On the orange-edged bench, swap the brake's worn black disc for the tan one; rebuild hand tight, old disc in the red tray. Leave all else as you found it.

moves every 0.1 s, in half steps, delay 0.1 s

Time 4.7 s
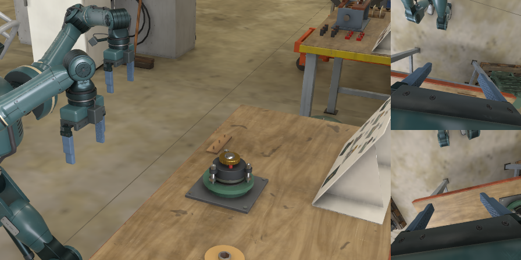C526 R436650525498600500543501590110e374627498 L441652641499600501541499591110e399612701

hold
R500494500 L500494500
R500482500e500482500 L500482500e500482500
R500464500e500464500 L500466500e500464500
R500452500e500454502 L500454500e500456500
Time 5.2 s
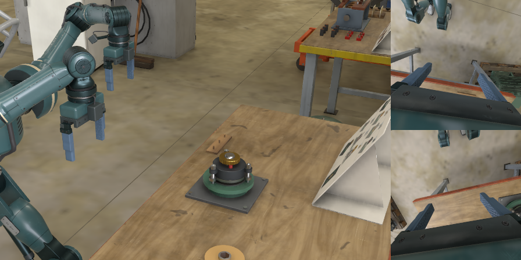C526 R436645525498600500543501590110e374623499 L441647641499600501541499591110e399608701

R500452500e500454504 L500450500e500456498
R500454500e500458502 L500454500e498456498
R500460500e500460500 L500460500e500460500
R500466500e500462498 L500464500e500462502
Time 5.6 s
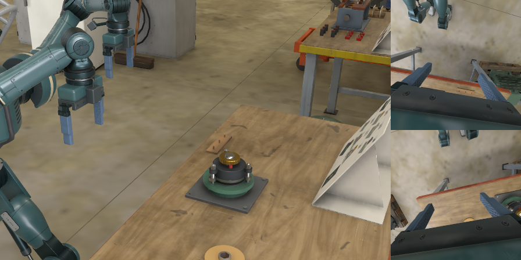C526 R436635525498600500543501590110e374613499 L441637641499600501541499591110e398598701

R500476500e499470494 L500476500e502468504
hold
L500500500
hold
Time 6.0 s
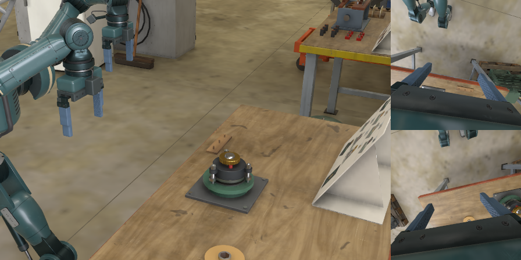C526 R436632525498600500543501590110e374609498 L441634641499600501541499591110e399594701

hold
hold
B501500501
B507502505
B516506511
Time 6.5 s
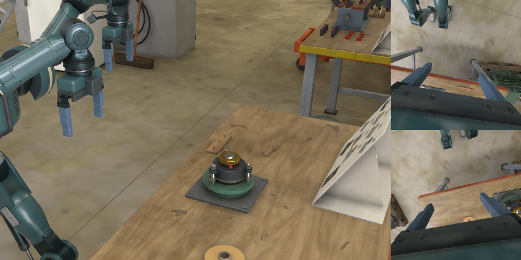C526 R436632526498600500543501590110e376609498 L441634641499600501541499591110e399594701

B526509518
B536513524
B544516529
B551518534
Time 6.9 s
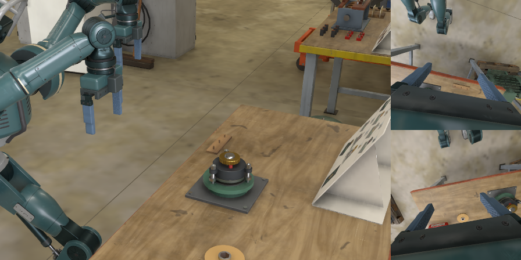C526 R451632530498600500538501592110e390609499 L450634645500600501536499593110e405594704

B556520538
B559522541
B561523542
B562523543
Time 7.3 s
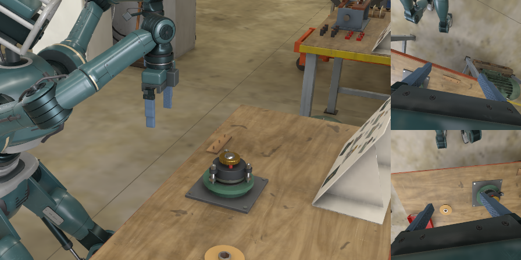C526 R488632544498600499526501597110e438609508 L473634658499600501524499597110e422594712

B560522542
B557521539
B553520536
B547517532
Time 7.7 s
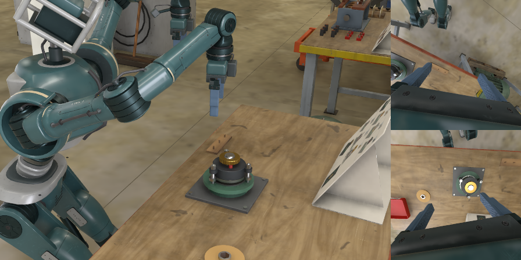C526 R522632563498600499514501599110e476609520 L493634674499600501511499599110e435594720

B540514528
B531511522
B522508515
B512504508
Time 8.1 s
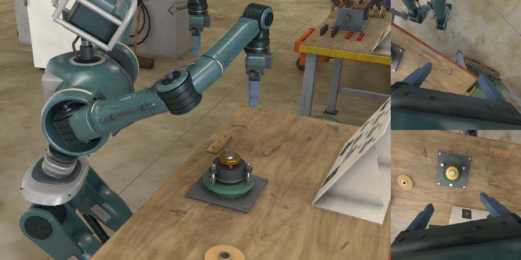C526 R541632575498600499506501600110e493609527 L503634684499600501504499600110e441594725

hold
hold
hold
hold
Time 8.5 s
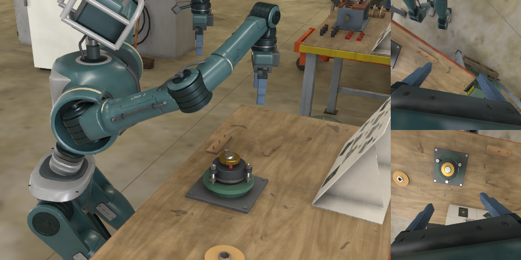C526 R544632578498600499505501600110e497609529 L504634686499600501503499600110e442594726

hold
hold
hold
E494502
E473507
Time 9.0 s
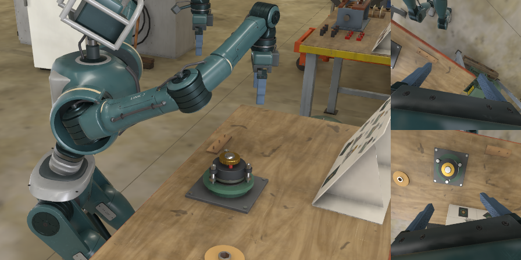C526 R544632578498600499505501600110e498609529 L505634686499600501503499600110e442594726

E442515
E408524
E381531
E366535
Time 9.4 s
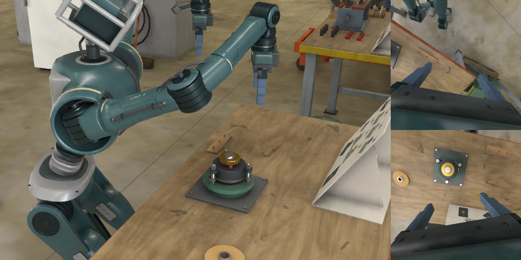C526 R544632578498600499505501600110e498609529 L505634686499600501503499600110e442594726

E364535
E377532
E403525
E439516
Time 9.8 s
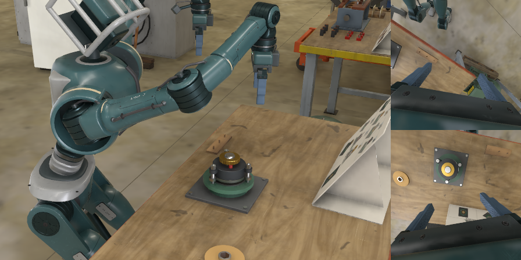C526 R544632578498600499505501600110e498609529 L505634686499600501503499600110e442594726

hold
hold
hold
hold
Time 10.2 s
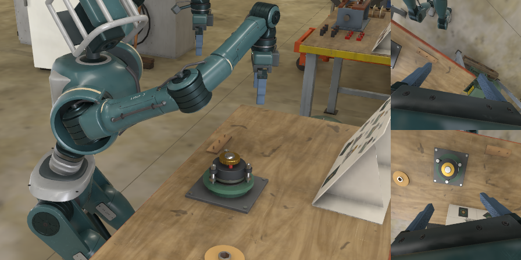C526 R544632578498600499505501600110e498609529 L505634686499600501503499600110e442594726

hold
hold
R500498500500524500460e490480498
R499498498500550500500e478460496
R496500498500574500500e468446497
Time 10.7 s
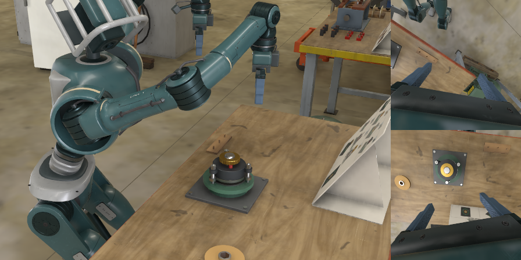C526 R544632578498600499518501598104e497608529 L505634686499600501503499600110e442594726

R493506498500592500500e469454495
R492514497500604500500
R492522497500610500500
R489528496500612500500e483488483
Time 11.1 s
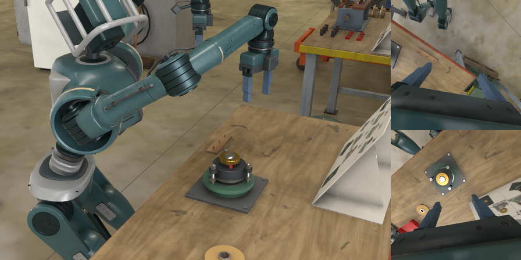C526 R543635577498600501584502554070e491599527 L505634686499600501503499600110e442594726

R482532497500614500500e480486480
R478538496500614500500e480488477
R478544493502614499500e482490476
R479546494500612500500e486496478
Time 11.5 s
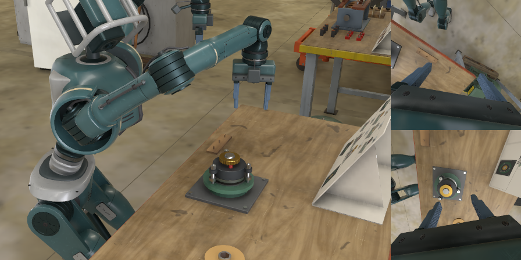C526 R539643576500600502596501471070e486596522 L505634686499600501503499600110e442594726

R479546494500610500500
R480548496500610500500
R479550497500612500500
R479550497500614500500e483484499
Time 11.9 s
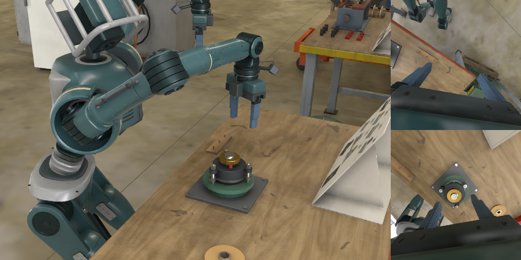C526 R534653575501600502551501414070e484595519 L505634686499600501503499600110e442594726

R479548497500614500500e481478503
R479548497500614500500e484478506
R480546496500614500500e488482508
R485542495500614500500e496496501
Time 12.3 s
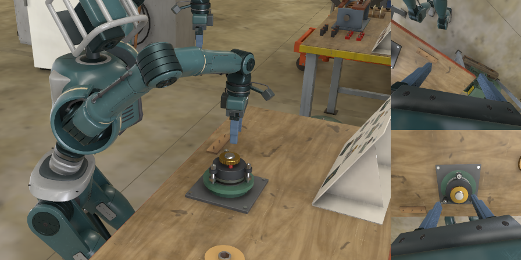C526 R529665574502600500457501410070e480590520 L505634686499600501503499600110e442594726

R490538495500610500500e503510492
R493530495500604500500e513526481
R495524497500594500500e514528480
R496516498500578500500e509520486
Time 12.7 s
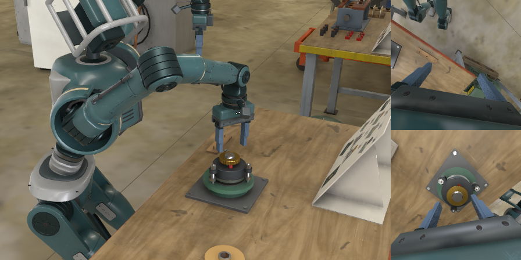C526 R527672573502600499406501466070e482594517 L505634686499600501503499600110e442594726

R497512500500562500500
R499510498500540500500
R499512498500522500500
hold
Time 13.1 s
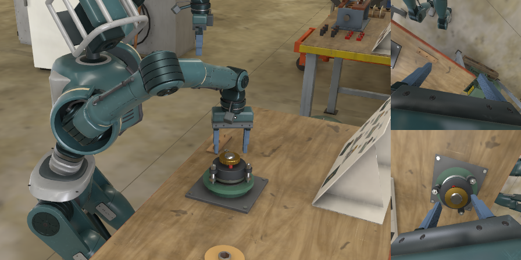C526 R526675573501600498400501499070e482595517 L505634686499600501503499600110e442594726

R500504500500502500500
hold
R500500500
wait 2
R500512500
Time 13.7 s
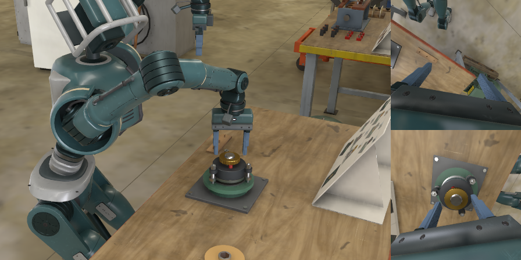C526 R526675573501600498400501500070e482595517 L505634686499600501503499600110e442594726

R500524500
R500524500
R501516502
R500508500
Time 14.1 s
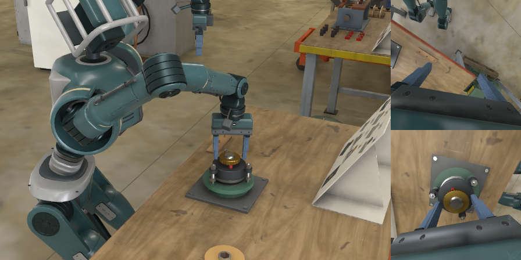C526 R527679573501600498400501500070e484596518 L505634686499600501503499600110e442594726

hold
R500500500
hold
R500500500500500500460
R500500500500500500460
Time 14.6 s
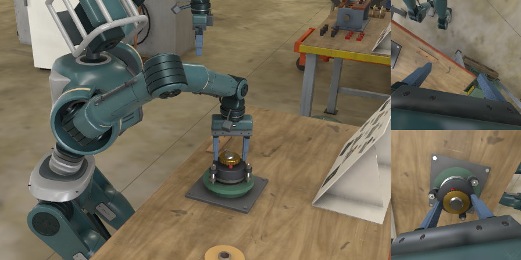C526 R527680573501600498400501500068e484596518 L505634686499600501503499600110e442594726

R500500500500500500460
R502500499500500500460
R503500500500492500490
R500500500500454500490
